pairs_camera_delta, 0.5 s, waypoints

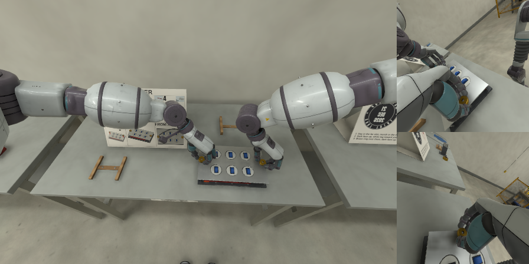R 286 130 663, 1 64 77, 83 43 -36, 19, tips 22 38 153, 34 78 154, 9 78 154. L 13 117 673, 0 64 77, -94 -25 21, 20, tips 21 -38 153, 34 -79 155, 9 -78 154. Base. Head 3 50. Camera 661, 0 -64 -77

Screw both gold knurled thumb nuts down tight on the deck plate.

R: position x=+1 y=+1 z=-1 rotation rx=+0.0 ry=+34.7 rz=+42.3 grip=-15 thumb thumb_x=+1 thumb_y=+21 thumb_z=-7 index index_x=-2 index_y=-11 index_z=-3 middle middle_x=+0 middle_y=-10 middle_z=-3 | L: position x=+0 y=+0 z=+0 rotation rx=-0.2 ry=+35.0 rz=+42.3 grip=-15 thumb thumb_x=+3 thumb_y=-19 thumb_z=-6 index index_x=-2 index_y=+12 index_z=-4 middle middle_x=+0 middle_y=+8 middle_z=-3 | base forward=+0 left=+0 turn_left=+0.0
